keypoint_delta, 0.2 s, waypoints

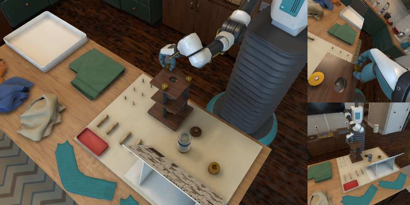R 35 909 823, -1 100 0, -67 0 74, 21, tips 14 27 124, 24 64 125, 6 63 125, -10 43 56, -22 42 51. Base. Camera 1199, -3 83 56, 100 3 0

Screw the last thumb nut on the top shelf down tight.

R498500499515500508487500494t501497500i500504500m500505500r500500500l500500500 B500500500
